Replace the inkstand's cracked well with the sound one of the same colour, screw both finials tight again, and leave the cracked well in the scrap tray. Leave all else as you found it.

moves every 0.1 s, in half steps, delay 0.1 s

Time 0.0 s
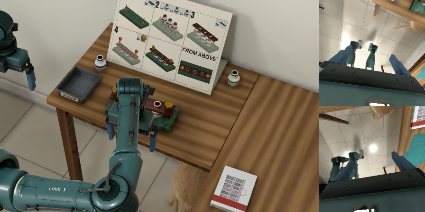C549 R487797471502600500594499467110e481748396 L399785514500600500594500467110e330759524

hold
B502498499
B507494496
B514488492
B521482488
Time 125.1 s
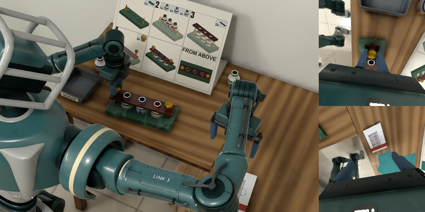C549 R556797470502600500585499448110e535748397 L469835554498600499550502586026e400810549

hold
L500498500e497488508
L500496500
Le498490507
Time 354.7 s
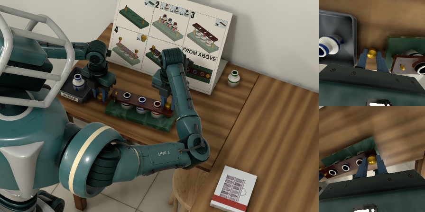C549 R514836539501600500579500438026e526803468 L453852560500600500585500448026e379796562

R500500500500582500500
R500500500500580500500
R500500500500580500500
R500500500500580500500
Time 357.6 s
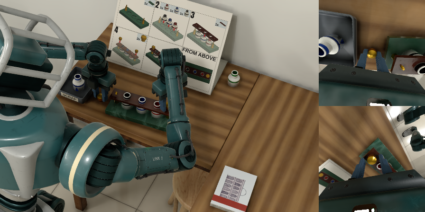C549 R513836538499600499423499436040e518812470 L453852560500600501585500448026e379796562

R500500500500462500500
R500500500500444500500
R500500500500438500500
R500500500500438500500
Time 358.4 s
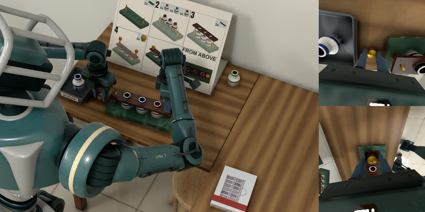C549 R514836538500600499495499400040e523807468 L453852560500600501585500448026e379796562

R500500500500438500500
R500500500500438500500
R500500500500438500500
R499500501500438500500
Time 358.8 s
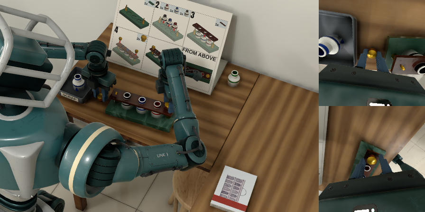C549 R514836538501600499540499408040e525804468 L453852560500600501585500448026e379796562

R500498500500438500500
R501500499500436500500
R500500500501438501500
R500500500501438501500
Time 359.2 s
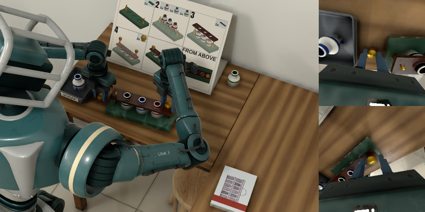C549 R514836539501600500577500436040e527802467 L453852560500600501585500448026e379796562

R500500500500438500500
R500500500500438500500
R499500501500438500500
R500500500500438500500
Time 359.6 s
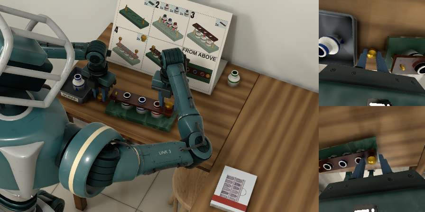C549 R513836539500600501597500478040e528800467 L453852560500600501585500448026e379796562

R500500500500438500500
R500500500500438500500
R500500500500438500500
R500500500501438499500
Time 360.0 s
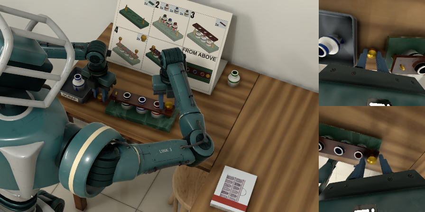C549 R513836539500600501597500523040e530798467 L453852560500600501585500448026e379796562

R499500499501438501500
R499500499501438501500
R500500500500452500500
R501500501500476500500
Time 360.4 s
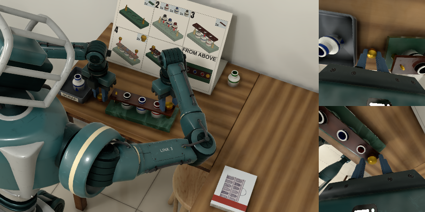C549 R513836539499600501579500562040e531796467 L453852560500600501585500448026e379796562

hold
R500500500
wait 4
R500500500500500500497
hold
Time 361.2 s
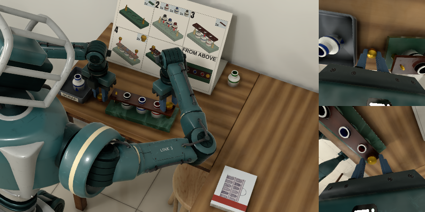C549 R513836539499600501577500564040e531796467 L453852560500600501585500448026e379796562

R500500500500500500497
hold
R500500500500500500497
hold
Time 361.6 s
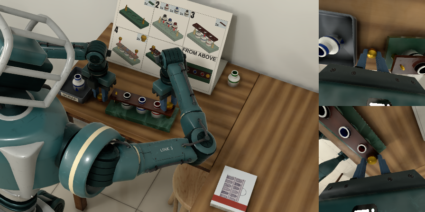C549 R513836539499600501577500564031e531796467 L453852560500600501585500448026e379796562

R500500500500500500497
hold
R500500500500500500497
hold
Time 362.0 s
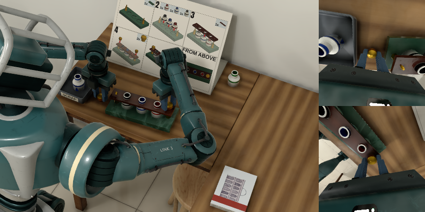C549 R513836539499600501577500564027e531796467 L453852560500600501585500448026e379796562

R500500500500500500497
hold
R500500500500500500497
R500500500500500500497
R500500500500500500497
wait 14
R500500500500518500500
R499500501500550500500
R499500501499572499500
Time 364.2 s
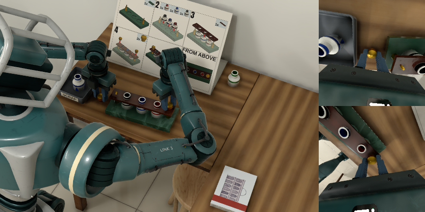C549 R513836540499600501583500556027e530797467 L453852560500600501585500448026e379796562

R499500499499580499500
R500500500499582501497
R500500500499582501500
R500500500499570501500
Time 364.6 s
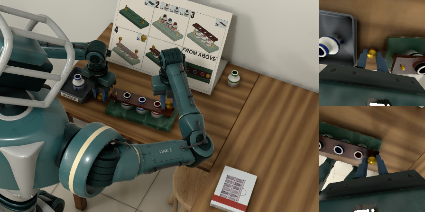C549 R513836540501600501600499501027e528800467 L453852560500600501585500448026e379796562

R500500500500548500500
R500500500500532500500
R500500500500528500500
R500500500500528500500
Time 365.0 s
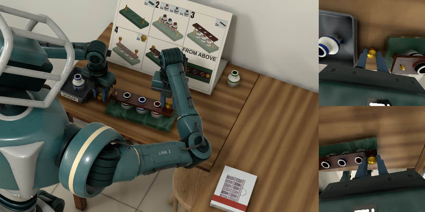C549 R514836539501600501595499468027e527801468 L453852560500600501585500448026e379796562

R500500500500528500500
R500500500500528500500
R500500500500528500500
R500500500501528501500
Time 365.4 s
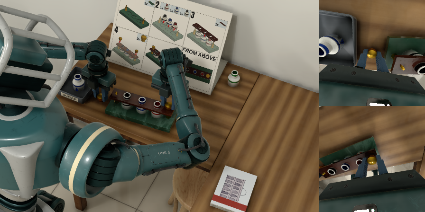C549 R514836539501600500586499449027e527803468 L453852560500600501585500448026e379796562

R500500500501538501500
R500500500500560500500
R500500500499576501500
R500500500499568501500
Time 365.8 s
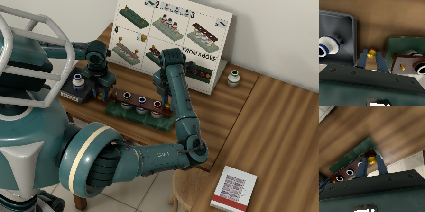C549 R514836539501600500563499422027e525805468 L453852560500600501585500448026e379796562

R500500500500548500500
R499500501500534500500
R500500500500528500500
R500500500501526501500
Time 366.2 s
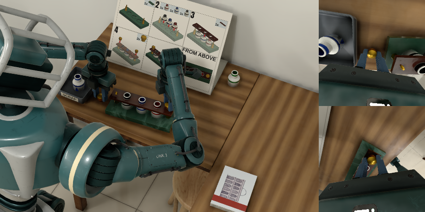C549 R514836538501600499533499406026e523807469 L453852560500600501585500448026e379796562

R500500500501528501500
R500500500500528500500
R500500500500528500500
R500500500500528500500
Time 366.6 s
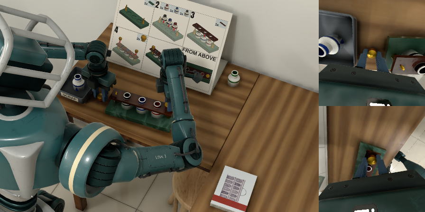C549 R514836538500600499514499401027e522808469 L453852560500600501585500448026e379796562

R500500500500528500500
R500500500500526500500
R500500500500526500500
R500500500500528500500
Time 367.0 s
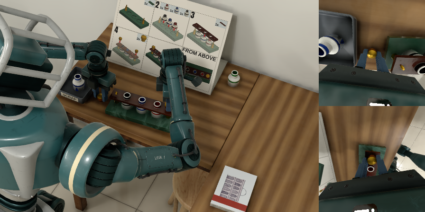C549 R514836538500600499495499400026e521810469 L453852560500600501585500448026e379796562

R499500501500528500500
R499500501500528500497
R501500501500526500500
R501500501500528500500
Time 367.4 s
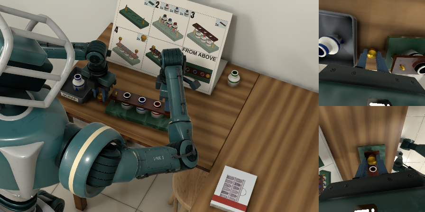C549 R514836538500600499475499403027e519811470 L453852560500600501585500448026e379796562

R500500500501528499500
R500500500501528499500
R500500500500528500500
R500500500500528500500
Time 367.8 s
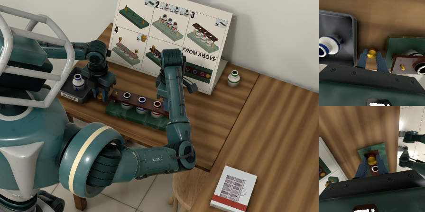C549 R514836538500600499456499410027e518812470 L453852560500600500585500448026e379796562

R500500500500526500500
R500500500500526500500
R500500500500528500500
R500500500500528500500
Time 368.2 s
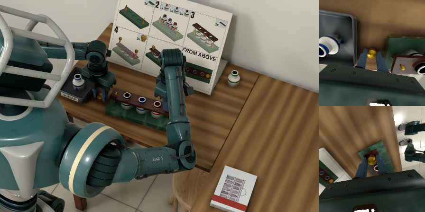C549 R514836537500600499439499421026e518812469 L453852560500600500585500448026e379796562

R501500501500528500500
R501500501500528500500
R500500503500522500500
hold
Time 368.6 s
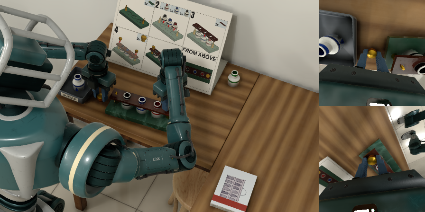C549 R513836537499600499425499434027e518812470 L453852560500600501585500448026e379796562

hold
R500500500500500500515
R500500500500500500514
hold
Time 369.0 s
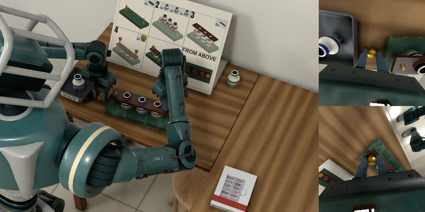C549 R513836537499600498424498436033e519811470 L453852560500600500585500448026e379796562

hold
hold
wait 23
R500500500500516500500e509492498
R500500500500532500500e510490496
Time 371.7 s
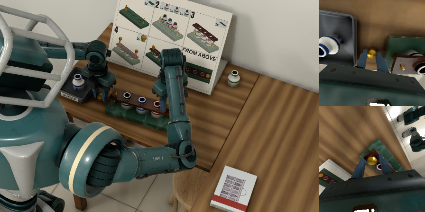C549 R513836537499600498423498436040e519811469 L453852560500600501585500448026e379796562

R500500500500538500500
R500502500500540500500e501500499
R500502500500540500500
R503500500500534500500e501500499
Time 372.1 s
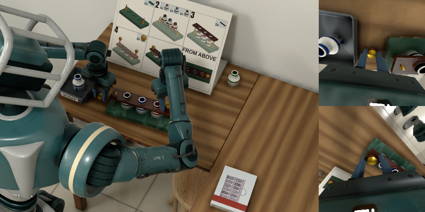C549 R513836537499600498408499461040e520810469 L453852560500600501585500448026e379796562

R500500500500518500500
hold
hold
R500502500500500500492
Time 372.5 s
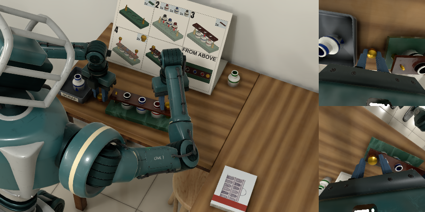C549 R513836537499600499404499472040e520810469 L453852560500600501585500448026e379796562

hold
R500500500
R500500500500500500492
hold
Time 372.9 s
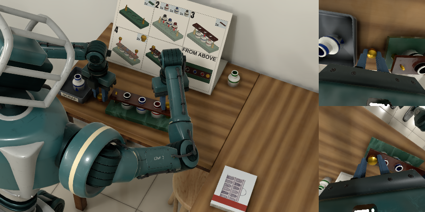C549 R513836537499600498404498472026e520810469 L453852560500600501585500448026e379796562

R503500500500500500492
hold
R501500501500500500492
hold
hold
hold
hold
R500500500
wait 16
R500500500500500500515
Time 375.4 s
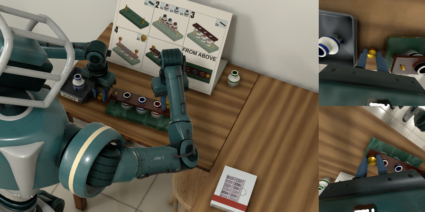C549 R513836537499600498404498472025e520810469 L453852560500600501585500448026e379796562

hold
hold
hold
hold
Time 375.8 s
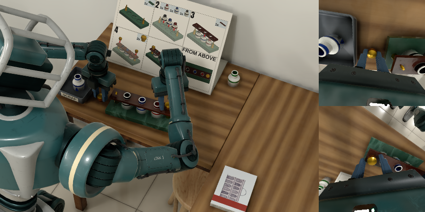C549 R513836537499600498404498472040e520810469 L453852560500600501585500448026e379796562

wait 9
R500500500500486500500
R500500500500464500500
R501500501500448500500
R501500501500442500500
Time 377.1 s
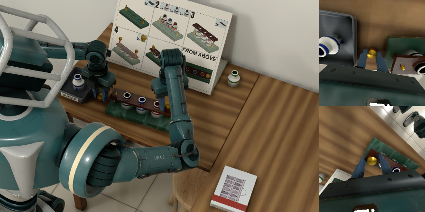C549 R513836537499600498416498446040e521809469 L453852560500600501585500448026e379796562

R500500500500440500500
R500500500500442500500
R500500500500442500500
R499500501501442501500
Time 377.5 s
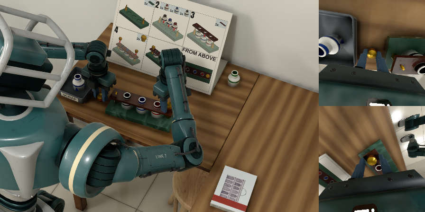C549 R514836537500600498442499419040e523807468 L453852560500600501585500448026e379796562

R499498501501442501500
R500500500500442500500
R500500500500440500500
R501500501500442500500
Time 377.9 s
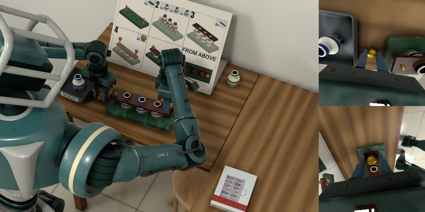C549 R514836538501600499487499401040e525804468 L453852560500600501585500448026e379796562

R501500501500442500500
R500500500500442500500
R500500500500442500500
R500500500500442500500
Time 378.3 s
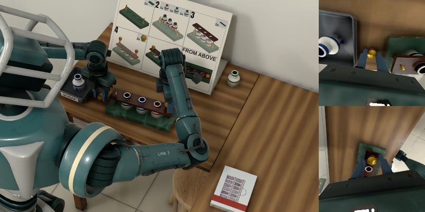C549 R514836538501600499525499403040e527802468 L453852560500600501585500448026e379796562

R500500500500442500500
R499500499501440501500
R500500500501442501500
R501500499500442500500
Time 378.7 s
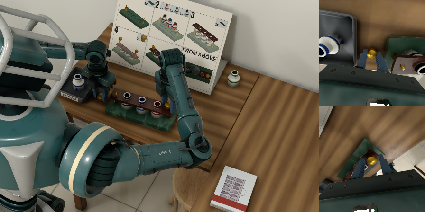C549 R514836539501600500564500423040e528800467 L453852560500600501585500448026e379796562

R500500500500442500500
R500498500500442500500
R500500500500442500500
R500500500500440500500
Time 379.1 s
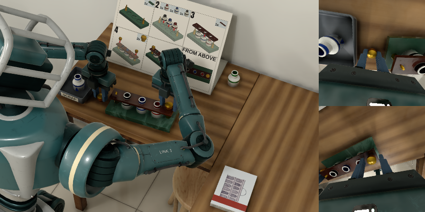C549 R514836539501600500590499457040e530798467 L453852560500600501585500448026e379796562

R501500501500442500500
R500500500500442500500
R500500500500442500500
R500500500500440500500
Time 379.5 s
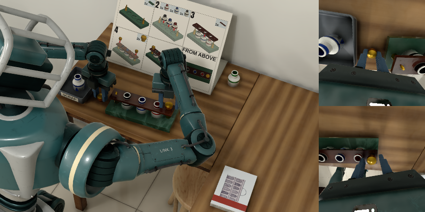C549 R513836539501600501600499499040e530796467 L453852560500600501585500448026e379796562

R500500500500440500500
R500500500500442500500
R500500500500442500500
R500500500501442501500
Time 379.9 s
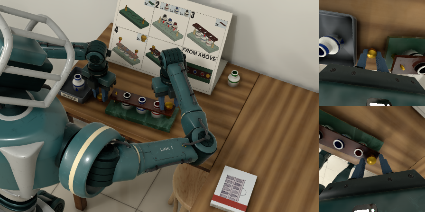C549 R513836539500600501588500547040e531795467 L453852560500600501585500448026e379796562

R500500500501442501500
R500500500501442499500
R500500500501440499500
R500500500500440500500
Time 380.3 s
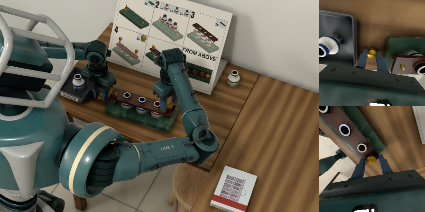C549 R513836539499600502564499577040e532793466 L453852560500600501585500448026e379796562

R500500500500442500500
R500500500500442500500
R500498500500442500500
R500500500500454500500
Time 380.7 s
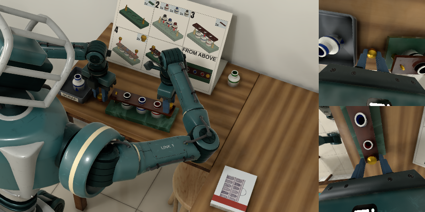C549 R512836539499600501526499597040e533792467 L453852560500600501585500448026e379796562

R499500499500478500500
hold
R500500500
hold
hold
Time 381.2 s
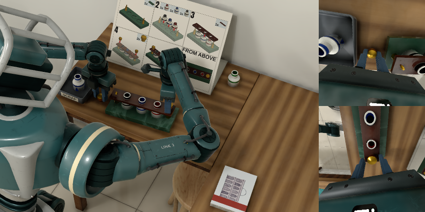C549 R512836539499600501516499599040e533791467 L453852560500600501585500448026e379796562

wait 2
R500500500500500500492
hold
R500500500500500500492
R500500500500500500492
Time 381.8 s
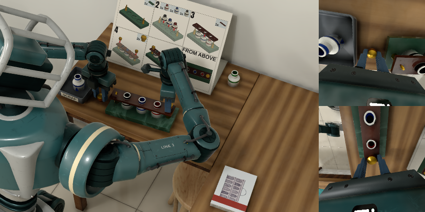C549 R512836539499600501516499599029e533791467 L453852560500600501585500448026e379796562

R500500500500500500492
hold
R500500500500500500492
hold
